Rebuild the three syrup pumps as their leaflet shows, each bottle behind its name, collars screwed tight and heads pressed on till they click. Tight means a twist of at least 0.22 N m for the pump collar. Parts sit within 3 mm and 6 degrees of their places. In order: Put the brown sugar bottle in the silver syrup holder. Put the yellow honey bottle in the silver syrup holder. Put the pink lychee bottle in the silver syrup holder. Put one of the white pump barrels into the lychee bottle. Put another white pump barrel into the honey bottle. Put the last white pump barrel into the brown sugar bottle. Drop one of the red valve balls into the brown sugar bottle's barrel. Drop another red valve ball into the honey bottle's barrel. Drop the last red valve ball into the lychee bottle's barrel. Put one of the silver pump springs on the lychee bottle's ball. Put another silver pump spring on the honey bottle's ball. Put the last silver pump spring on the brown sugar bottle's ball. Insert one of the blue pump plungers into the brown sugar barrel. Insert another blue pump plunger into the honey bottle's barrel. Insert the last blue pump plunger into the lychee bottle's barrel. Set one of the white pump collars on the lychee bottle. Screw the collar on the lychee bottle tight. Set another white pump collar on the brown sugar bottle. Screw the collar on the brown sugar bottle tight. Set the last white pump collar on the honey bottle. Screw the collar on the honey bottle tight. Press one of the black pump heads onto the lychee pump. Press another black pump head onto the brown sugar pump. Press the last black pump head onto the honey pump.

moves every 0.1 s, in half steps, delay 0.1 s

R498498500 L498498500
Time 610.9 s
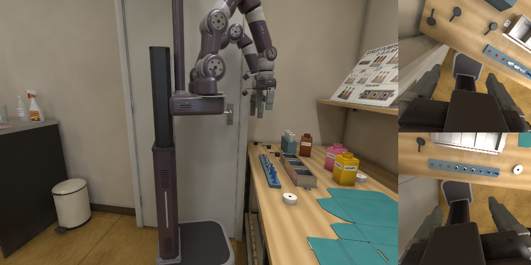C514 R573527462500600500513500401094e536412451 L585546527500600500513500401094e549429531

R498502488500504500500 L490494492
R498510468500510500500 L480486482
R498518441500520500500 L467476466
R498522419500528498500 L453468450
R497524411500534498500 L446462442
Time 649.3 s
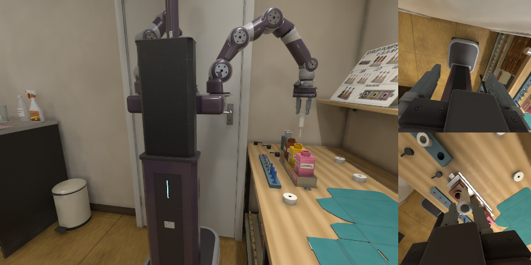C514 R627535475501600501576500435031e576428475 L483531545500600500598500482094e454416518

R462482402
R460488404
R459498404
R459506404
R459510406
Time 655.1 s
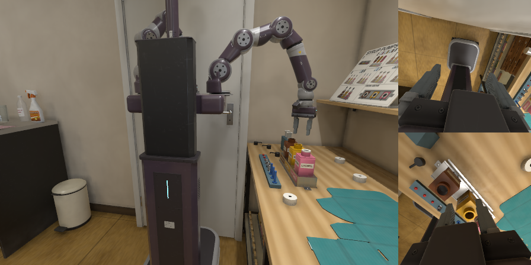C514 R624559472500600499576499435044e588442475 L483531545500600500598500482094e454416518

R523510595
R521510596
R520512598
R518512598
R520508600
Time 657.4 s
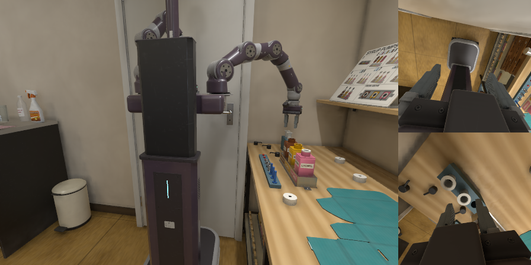C514 R637564524500600500576500435044e592457506 L483531546500600500598500482094e454416518

R498532502
R498530500
R496522499
R498514498
hold
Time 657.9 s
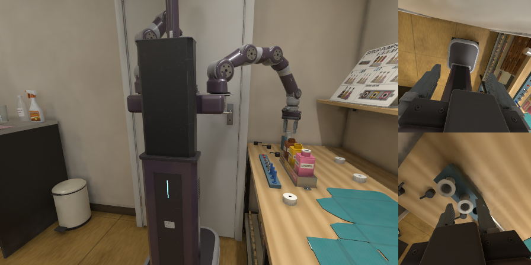C514 R637571525500600500576500435044e593463507 L484531546500600500598500482094e454416518

hold
R498498498500500500476
hold
hold
hold
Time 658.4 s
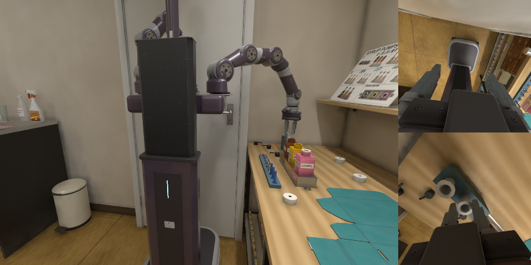C514 R637572525500600500576500435031e593463507 L483531546500600500598500482094e454416518

R498494498
R498476498
R500452498
R500428500
R498412498
R496420499
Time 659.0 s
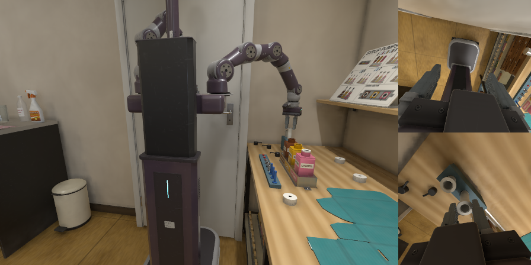C514 R638560525501600500576500435031e590453505 L483531546500600500598500482094e454416518

R495438495
R492458479
R488468460
R482468438
R476462419
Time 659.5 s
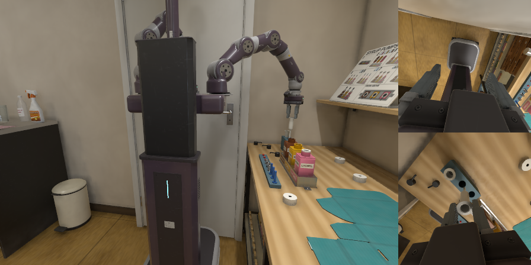C514 R636546519500600500576500435031e586442500 L484531546500600500598500482094e454416518

R472458410
R469460406
R469462404
R469464404
R467468405
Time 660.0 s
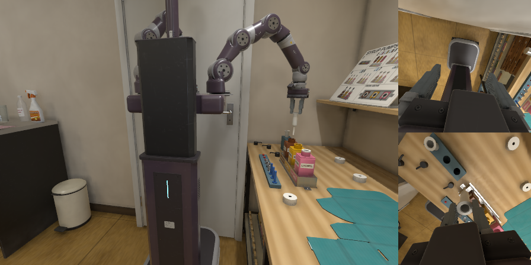C514 R629536494501600501576500435031e578429485 L483531545500600500598500482094e454416518

R465476405
R462486403
R460496404
R461506406
R464512413
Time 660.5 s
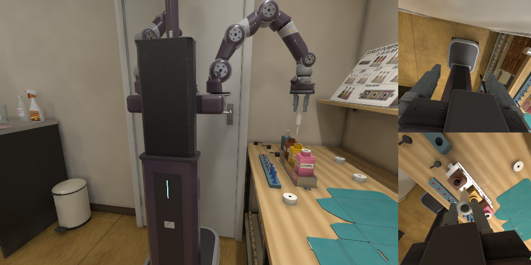C514 R619532467500600501576500435031e571424471 L483531545500600500598500482094e454416518

R475512434
R483508456
R490502480
hold
hold
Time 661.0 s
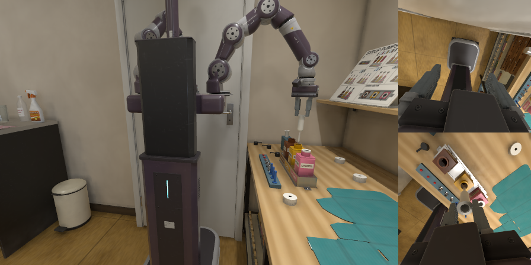C514 R614535454500600500576500435031e570424466 L483531545500600500598500482094e454416518

hold
hold
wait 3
R498498502
hold
hold
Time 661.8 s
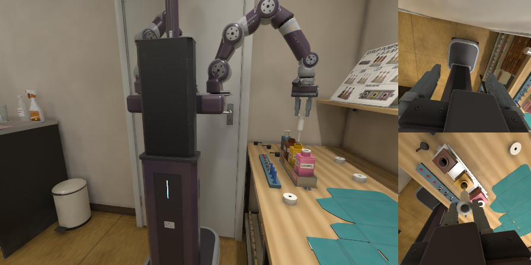C514 R614535455500600500576500435031e570424466 L483531545500600500598500482094e454416518

hold
R498516502
R500534502
R502548502
R500556500
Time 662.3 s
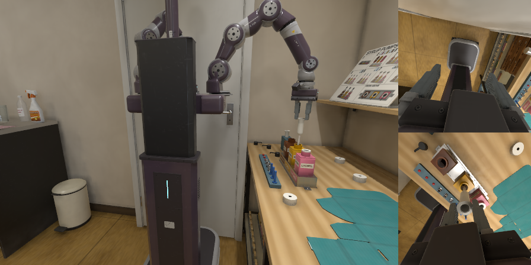C514 R615542455500600500576500435031e574429465 L483531545500600500598500482094e454416518

R498548500
R496536503
R495526503
R496520501
R498518500
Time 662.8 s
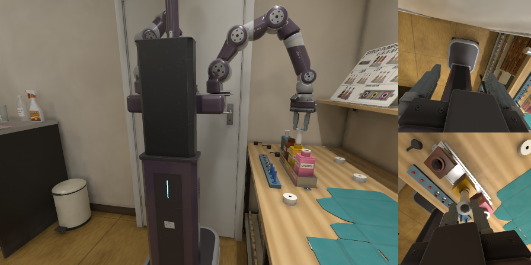C514 R614552455500600500576500435031e579435464 L483531545500600500598500482094e454416518

R498516500
R498508500
hold
hold
hold
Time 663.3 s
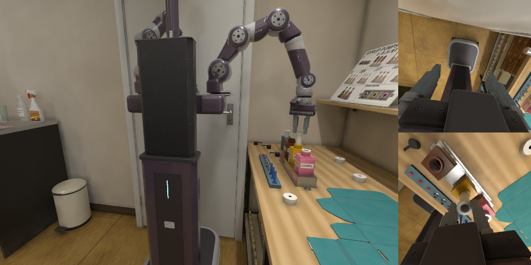C514 R614555455500600500576500435031e581437464 L483531545500600500598500482094e454416518

R498520500
R500542502
R500550502
R498548502
R496536501
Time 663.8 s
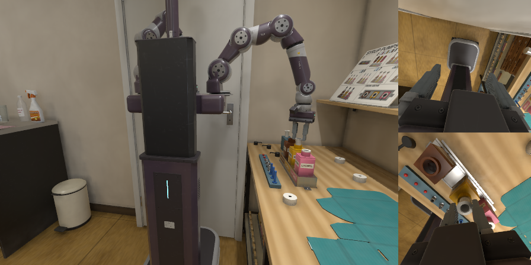C514 R615566456499600500576500435031e586445463 L484531545500600500598500482094e454416518

R496522501
R498508500
R498500500500500500514
R498500500500500500513
hold
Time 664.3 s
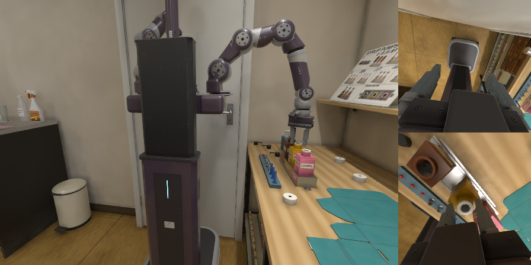C514 R614568456500600500576500435045e587447463 L483531545500600500598500482094e454416518

hold
R498496500
R498486502
R502476508
R509474525500502500500
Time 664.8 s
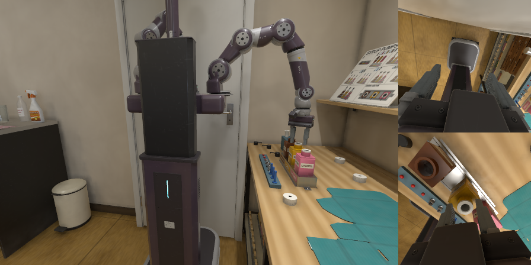C514 R615566456500600500576500435044e586445463 L483531545500600500598500482094e454416518

R519476545500504500500
R528478568500504500500
R533478583502506500500
R534480591502508500500
R533482593502510500500
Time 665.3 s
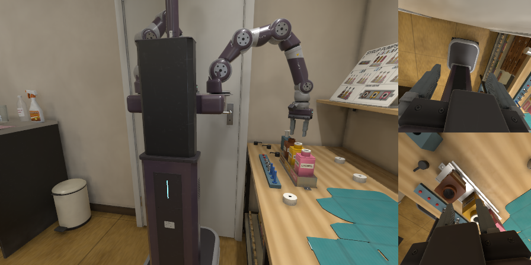C514 R623560475500600500572500431044e587443477 L483531545500600500598500482094e454416518

R531488592502510500500
R529492592502510500500
R525500593502510500500
R523506593502510500500
R521512598502510500500
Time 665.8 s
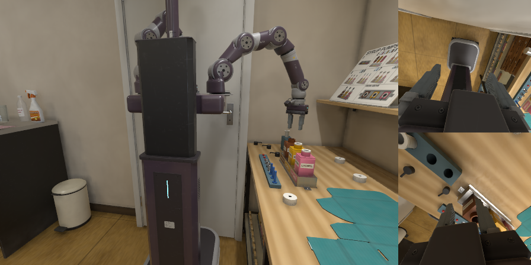C514 R631559501500600500565500424044e589447492 L483531545500600500598500482094e454416518

R521512598502510500500
R521510596502510500500
R520508592502508498500
R520504588502506498500
R520500580502506500500
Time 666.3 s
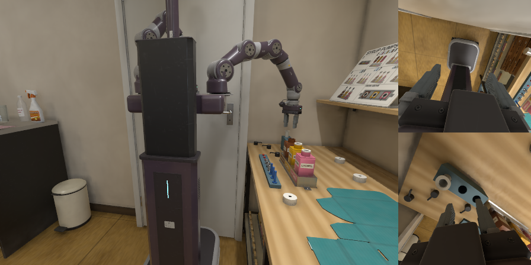C514 R637562527500600499558500419044e591457507 L483531546500600500598500482094e454416518

R516498562502504500500
R512496538
R505496517502502498500
hold
hold
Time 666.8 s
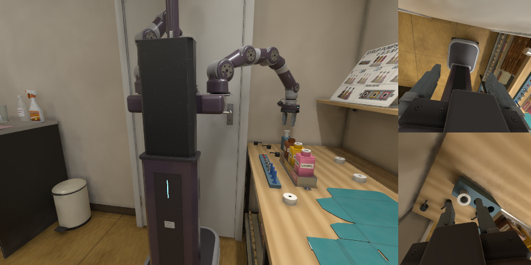C514 R640562537500600500556500417044e591462512 L483531546500600500598500482094e454416518

hold
R498512500
R496528503
R496534501
R496532499
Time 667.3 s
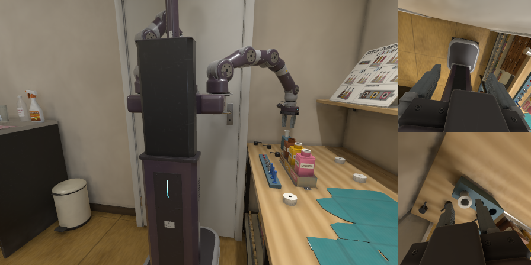C514 R640567538500600500556500417044e592466513 L483531546500600500598500482094e454416518

R496524499
R498514500
R498506498
R498500498
hold
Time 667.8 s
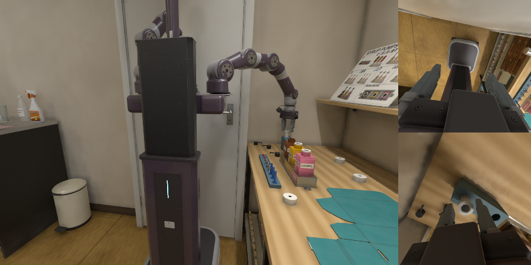C514 R640572538500600500556500417044e592469514 L483531546500600500598500482094e454416518

R498496498500500500476
hold
hold
hold
R498494498
R498478498
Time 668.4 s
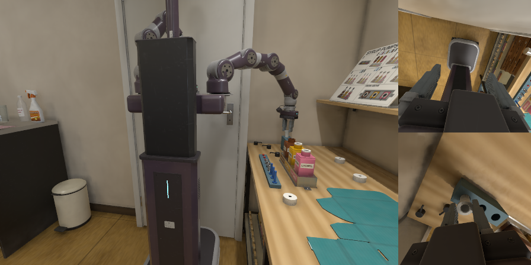C514 R640571538500600500556500417032e592469514 L483531546500600500598500482094e454416518

R498456498
R498430498
R496412501
R496418499
R495438495
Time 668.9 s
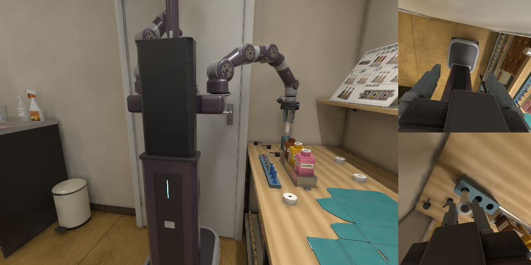C514 R640554538501600500556500417032e589456512 L483531546500600500598500482094e454416518

R492458481
R487474464
R478476441
R470470422
R464468411
